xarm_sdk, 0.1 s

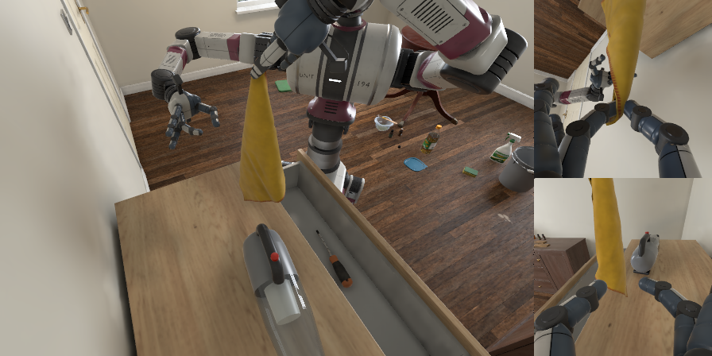R 429 -304 383, 50 85 -14, 86 -50 0, 36, tips 0 -28 145, 23 103 129, 0 26 147, -23 103 129. L 499 -118 602, -8 -66 -75, 99 -16 3, 0, tips 0 9 146, 23 -78 145, 0 -6 148, -23 -83 144. Camera 962 45 826, -65 -21 -73, -31 95 0
right.set_servo_cartesian([429.3, -303.8, 383.2, 179.4, -81.7, 60.4])
right.set_gripper_position(244)
right.move_thumb(0.0, -27.8, 144.7)
right.move_index(23.0, 102.6, 129.2)
right.move_middle(0.0, 26.0, 146.5)
right.move_ring(-23.0, 103.0, 128.9)
left.set_servo_cartesian([499.2, -118.0, 602.5, 178.1, 41.5, 79.8])
left.set_gripper_position(0)
left.move_thumb(0.0, 8.6, 146.1)
left.move_index(23.0, -78.0, 144.9)
left.move_middle(0.0, -5.8, 147.7)
left.move_ring(-23.0, -83.0, 143.7)

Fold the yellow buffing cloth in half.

right.set_servo_cartesian([428.9, -302.9, 381.2, 179.4, -81.7, 60.4])
right.move_thumb(0.0, -28.4, 145.4)
right.move_index(23.0, 102.9, 129.0)
right.move_middle(0.0, 26.5, 146.6)
right.move_ring(-23.0, 103.0, 129.1)
left.set_servo_cartesian([500.3, -118.4, 603.0, 179.2, 42.1, 81.4])
left.move_thumb(0.0, -21.7, 127.4)
left.move_index(23.0, -77.7, 145.0)
left.move_middle(0.0, 36.6, 115.5)
left.move_ring(-23.0, -88.2, 139.8)
